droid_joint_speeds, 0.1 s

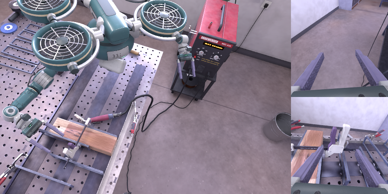R joints 23 55 24 52 101 -84 99, 416 -445 165, 77 54 -34, 59 -80 8, 80. L joints -37 45 51 122 82 -54 160, 337 377 143, 83 -21 -51, -22 -97 4, 80. Torso joints 568. Camera 798 -281 1071, -40 32 -86, 46 88 11

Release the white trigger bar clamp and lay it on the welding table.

[0.00, -0.02, 0.01, 0.00, -0.02, 0.00, -0.01, 0.00, 0.00, -0.01, -0.01, -0.01, 0.00, 0.01, -0.02, 0.00, -0.011]
